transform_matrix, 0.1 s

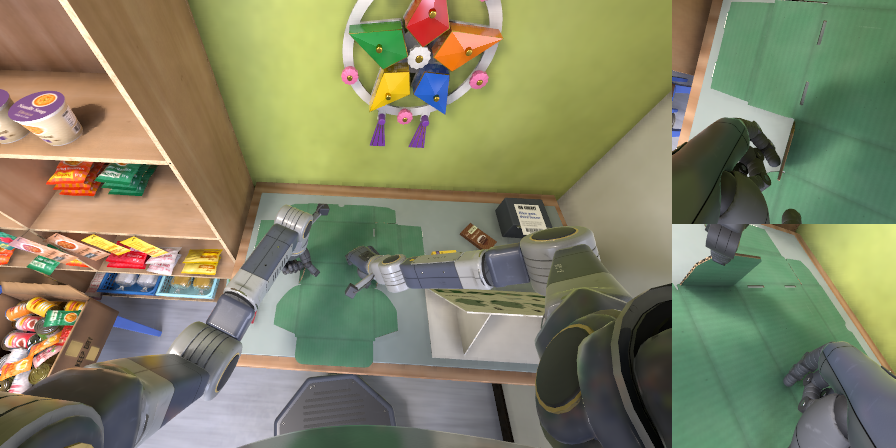R 446 -105 865, 0 0 -100, 90 43 0, 49, tips 13 2 124, 14 87 125, 6 44 71, -10 40 63, -21 39 57. L 442 40 914, -43 -34 -84, -58 -61 54, 28, tips 16 -16 107, 16 -74 108, 6 -43 74, -10 -40 66, -21 -39 60. Base. Head -6 57. Camera 98 -5 1688, 54 -6 -84, -10 -99 0
right matrix: -0.429 0.903 0.003 0.446 0.903 0.429 0.001 -0.105 -0.001 0.003 -1.000 0.865; gripper: 0.049; thumb: 0.013 0.002 0.124; index: 0.014 0.087 0.125; middle: 0.006 0.044 0.071; ring: -0.010 0.040 0.063; little: -0.021 0.039 0.057
left matrix: 0.697 -0.576 -0.426 0.442 -0.714 -0.614 -0.338 0.040 -0.067 0.540 -0.839 0.914; gripper: 0.028; thumb: 0.016 -0.016 0.107; index: 0.016 -0.074 0.108; middle: 0.006 -0.043 0.074; ring: -0.010 -0.040 0.066; little: -0.021 -0.039 0.060
base: 0.000 0.000 0.000
head: -0.100 0.999

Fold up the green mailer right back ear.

right matrix: -0.423 0.906 -0.002 0.444 0.906 0.423 -0.005 -0.108 -0.004 -0.004 -1.000 0.850; gripper: 0.034; thumb: 0.015 0.013 0.125; index: 0.015 0.080 0.126; middle: 0.006 0.044 0.069; ring: -0.010 0.040 0.060; little: -0.020 0.039 0.055
left matrix: 0.645 -0.679 -0.352 0.438 -0.764 -0.594 -0.252 0.020 -0.038 0.431 -0.901 0.902; gripper: 0.031; index: 0.016 -0.080 0.109; middle: 0.006 -0.044 0.074
